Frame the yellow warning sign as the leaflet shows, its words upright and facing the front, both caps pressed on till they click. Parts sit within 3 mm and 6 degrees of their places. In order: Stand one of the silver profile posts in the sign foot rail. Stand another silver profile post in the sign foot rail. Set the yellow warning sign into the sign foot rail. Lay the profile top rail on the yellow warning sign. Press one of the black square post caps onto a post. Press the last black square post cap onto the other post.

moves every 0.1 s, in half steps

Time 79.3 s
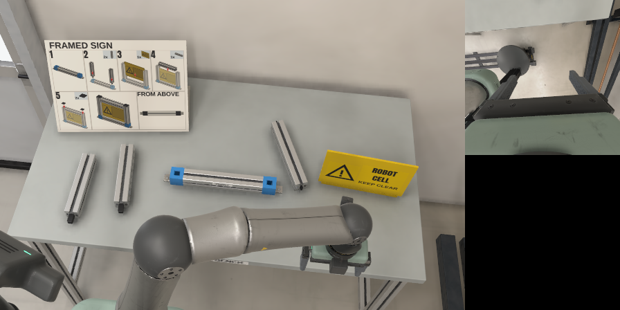C557 R558788364498600497600502492110e474703341

R500500500500500500467
R497502504
R493504508
R487506518
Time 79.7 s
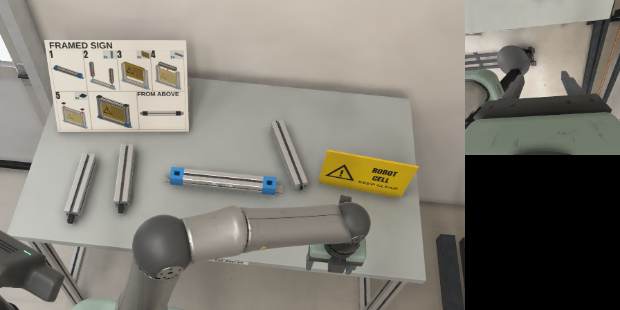C557 R557789365498600497600502492077e474703341

R481510528
R473514539498500501500
R467518549
R461520559
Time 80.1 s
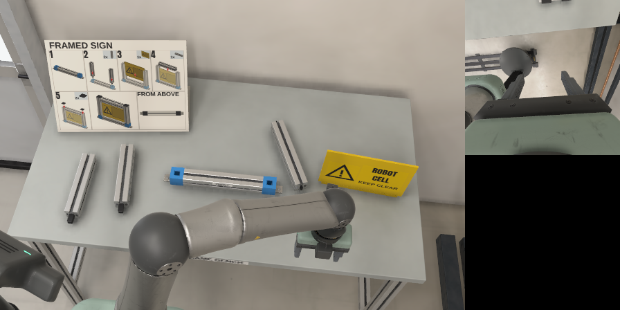C557 R551792375498600496600502492077e472703342

R457522564497498499500
R454524567
R454526567
R454526567498500501500
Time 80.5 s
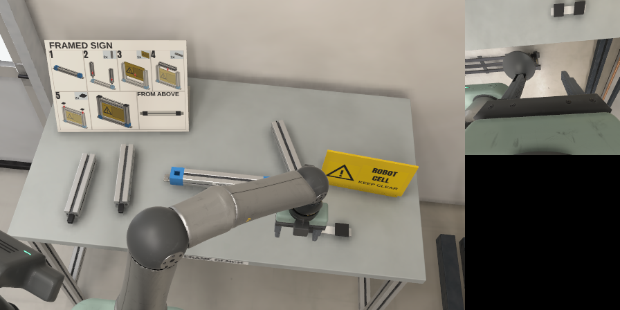C557 R541798390498600495600502493077e471703344

R454524567
R453526568
R453526566498498501500
R454524567
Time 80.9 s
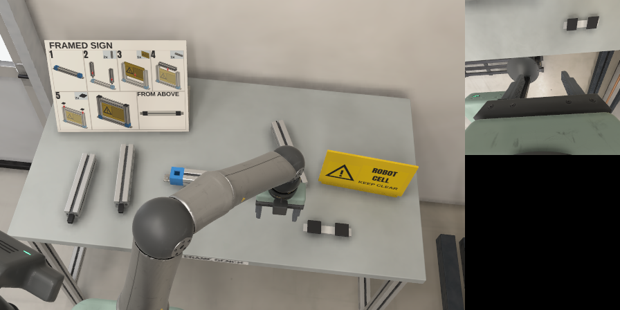C557 R530804405498600493600502494077e473704349

R454524567
R454524567500500500500
R454526567498500501500
R454526567498498501500
